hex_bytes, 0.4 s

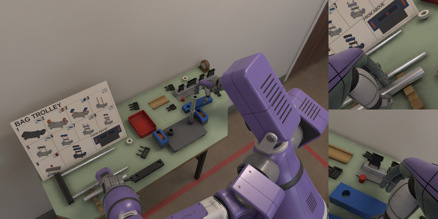R 229 1155 990, -18 98 -10, -49 0 87, 54, tips 15 12 124, 23 81 125, 6 81 125, -10 40 66. L -191 1195 523, 1 100 0, 57 -1 -82, 15, tips 15 -31 125, 24 -60 126, 7 -61 125, -10 -40 66. Base. Camera 1223, 3 79 61, 100 -3 0

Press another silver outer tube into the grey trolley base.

8008008008008008006EA800800800800800800800800800800800800800800800800800800FFE81E6EC7997E986C7D17F585D7C98008007D8800800800
